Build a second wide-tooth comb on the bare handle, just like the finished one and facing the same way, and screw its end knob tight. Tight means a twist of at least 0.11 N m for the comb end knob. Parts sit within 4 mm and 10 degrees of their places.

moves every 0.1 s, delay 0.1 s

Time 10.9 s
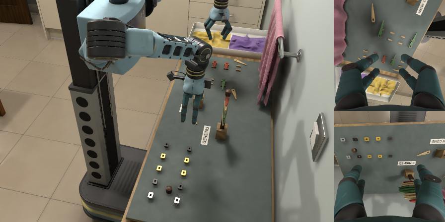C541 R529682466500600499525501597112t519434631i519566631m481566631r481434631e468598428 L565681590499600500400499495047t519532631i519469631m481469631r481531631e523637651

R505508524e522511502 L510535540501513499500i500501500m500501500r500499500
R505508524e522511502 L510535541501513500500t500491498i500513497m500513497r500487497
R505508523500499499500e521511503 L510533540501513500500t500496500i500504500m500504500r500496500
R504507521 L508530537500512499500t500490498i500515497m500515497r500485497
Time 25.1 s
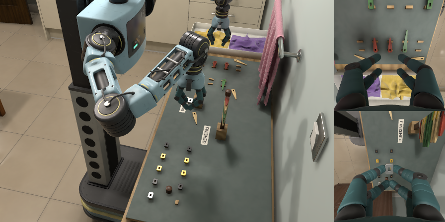C541 R525675461500600500597500476010t519487630i519513630m481506628r481494628e470647415 L573704616500600500403500524035t519525631i519475631m481475631r481525631e509638658

R506501532500499499500e525491509
R507501542e532488513
R508502547e536483517
R508502549e537481519
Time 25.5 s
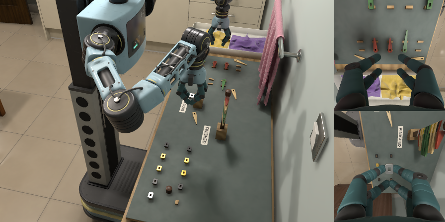C541 R528676470500600499597500477010t519487630i519513630m481506628r481494628e478644418 L573704616500600500403500524035t519525631i519475631m481475631r481525631e509638658

R509502549
R509502549
R510502550e539492531
R510501551e535486532
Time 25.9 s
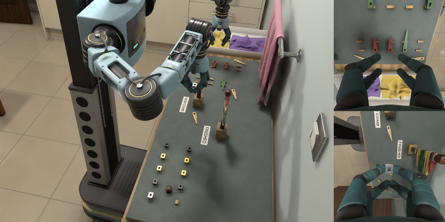C541 R531676487500600499597500477010t519487630i519513630m481506628r481494628e491640425 L573704616500600500403500524035t519525631i519475631m481475631r481525631e509638658

R509501550
R508501548
R508501548
R508501547
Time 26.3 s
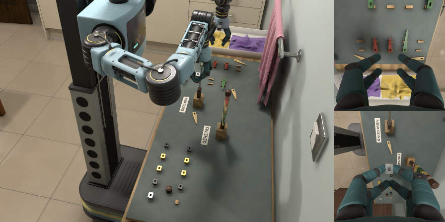C541 R536677504500600499597500477010t519487630i519513630m481506628r481494628e504636437 L573704616500600500403500524035t519525631i519475631m481475631r481525631e509638658

R507501543e521495536
R506501537
R504501529
R503501521
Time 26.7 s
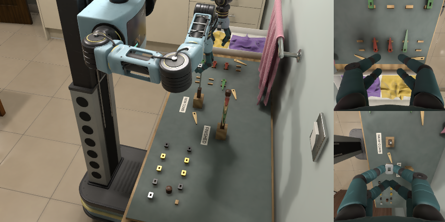C541 R539678519500600499597500477010t519487630i519513630m481506628r481494628e512634449 L573704616500600500403500524035t519525631i519475631m481475631r481525631e509638658

R501501512
hold
hold
hold
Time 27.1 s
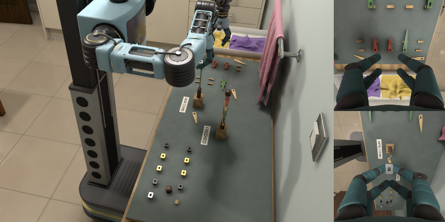C541 R540678525500600499597500477010t519487630i519513630m481506628r481494628e514634454 L573704616500600500403500524035t519525631i519475631m481475631r481525631e509638658

R500500503
R502500506
R503501509
R504502510500501500500
